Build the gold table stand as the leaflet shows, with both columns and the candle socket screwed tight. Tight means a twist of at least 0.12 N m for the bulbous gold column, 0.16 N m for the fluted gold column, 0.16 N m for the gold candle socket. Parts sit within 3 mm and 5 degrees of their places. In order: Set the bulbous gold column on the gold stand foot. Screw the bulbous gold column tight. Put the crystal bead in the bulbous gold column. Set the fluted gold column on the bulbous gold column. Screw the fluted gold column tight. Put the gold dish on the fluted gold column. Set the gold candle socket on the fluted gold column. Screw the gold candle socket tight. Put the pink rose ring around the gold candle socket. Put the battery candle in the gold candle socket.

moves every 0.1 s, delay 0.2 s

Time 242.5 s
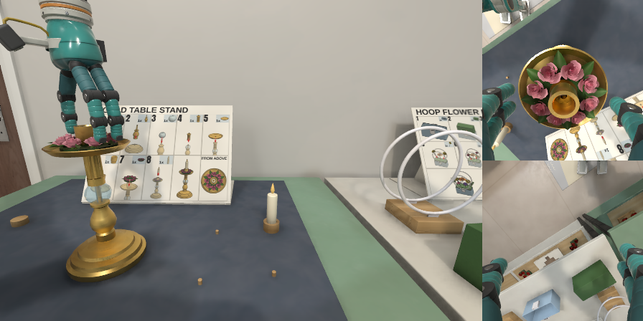C515 R606491256503600503415501552126t500425646i512574647m488574647e615444181 L440512343500600500418500557111t500565646i512437647m488436647e382458296

L500492500
hold
hold
L505502504t500498500i500502500m500503500
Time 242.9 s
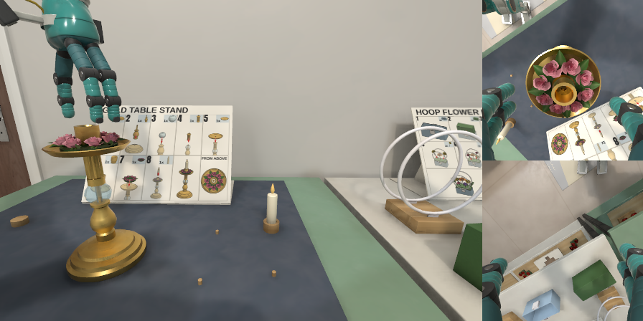C515 R606491256503600503415501552126t500425646i512574647m488574647e615444181 L440506343500600500418500557111t500565646i512437647m488436647e383457296

L511504510t500496501i500504501m500503501
L521508519t500498500i500503500m500503500
L531512526t500493500i500508500m500508500
L538515532t500490499i500511499m500510499
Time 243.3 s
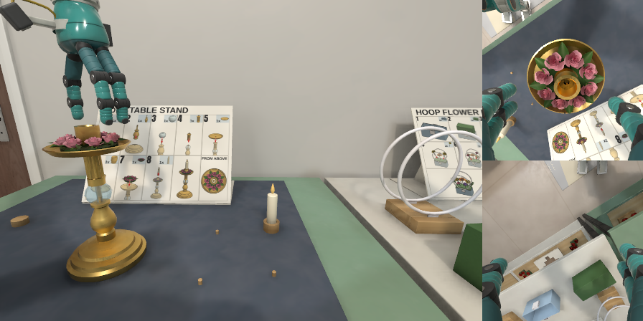C515 R606491256503600503415501552126t500425646i512574647m488574647e615444181 L443507346500600500418500557106t500562646i512439647m488438647e385458298

L542515535i500511500m500511500e544517531
L543515536t500493500i500512500m500512500
L544516537t500495500i500512500m500512500
L545518535t500494500i500512500m500512500
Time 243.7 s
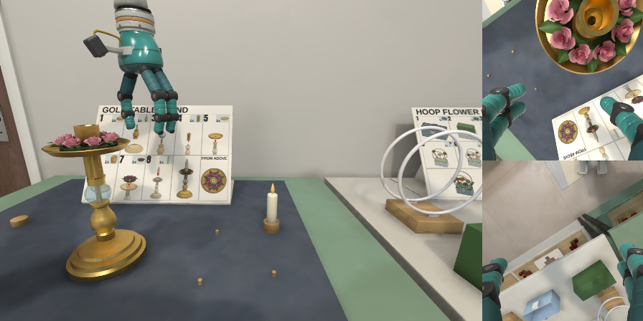C515 R606491256503600503415501552126t500425646i512574647m488574647e615444181 L457513358500600499418501557088t500554646i512449646m488448646e400467311

L545517530t500493500i500512500m500512500
L546517519t500492500i500506500m500511500
L548519508t500491500i500505500m500505500
L550522498t500490500i500504500m500504500
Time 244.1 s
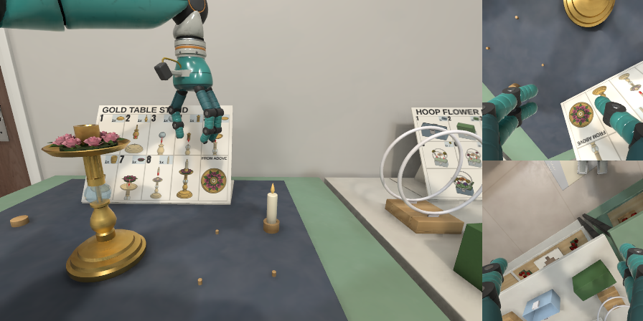C515 R606491256503600503415501552126t500425646i512574647m488574647e615443181 L476520372500600499418501557067t500547646i512463647m488462647e424473321

L551523490t500499500i500502500
L551522486t500492499i500509499m500509499e537508497
L549521486t500495500i500501500m500501500
L541519489
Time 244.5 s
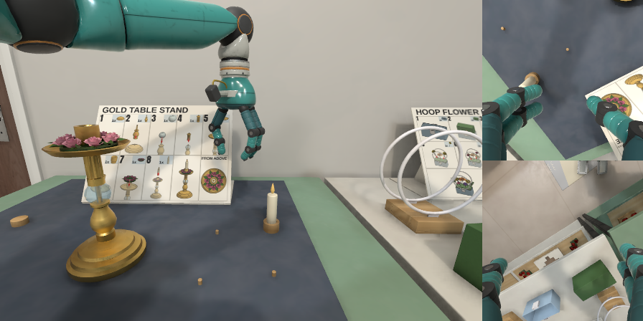C515 R606491256503600503415501552126t500425646i512574647m488574647e615444181 L500530371500600500418500557052t500538646i512468647m488469647e443477322

L530519491t500498500
L518513495i500499500
L507508498
L502504499
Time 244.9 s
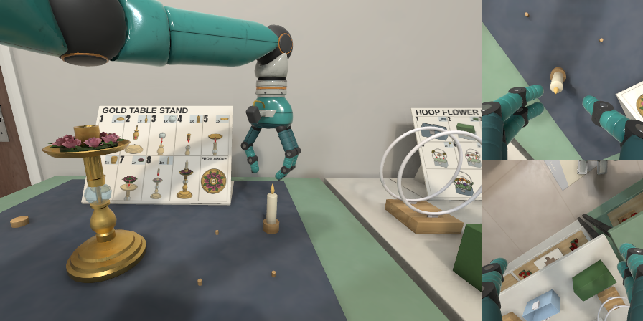C515 R606492256502600503415501552126t500425646i512574647m488574647e615444181 L516538367500600500418500557045t500532645i512470647m488470647e458481320

hold
hold
hold
L499506501
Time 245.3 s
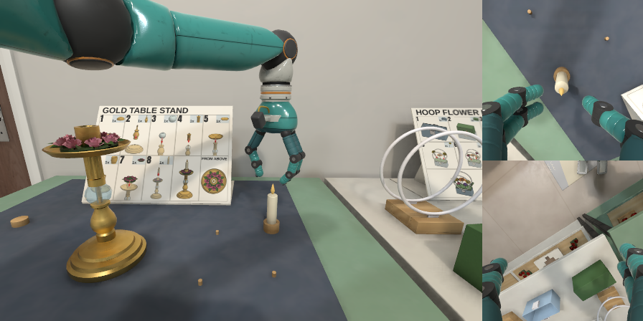C515 R606492256503600503415501552126t500425646i512574647m488574647e615444181 L518540366500600500418500557045t500532645i512470647m488470647e460482319

L499513502
L500526502
L501535501m500501500
L500537501t500496500i500503500m500503500
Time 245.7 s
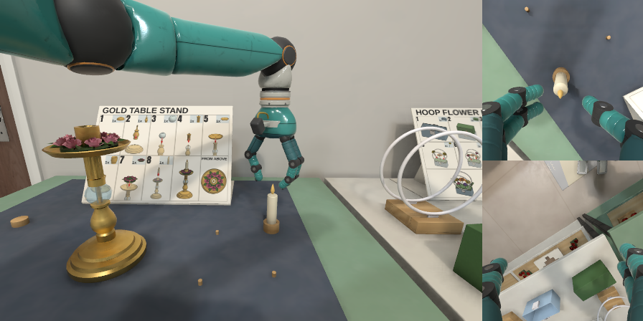C515 R606492256503600503415501552126t500425646i512574647m488574647e615444181 L517544367500600500418500557045t500532645i512470647m488470647e460484319

L499532501t500497500m500502500
L499523500t500495499i500504499m500504499
L500513498t500497500i500503500m500503500
L500505500t500490500i500510500m500510500
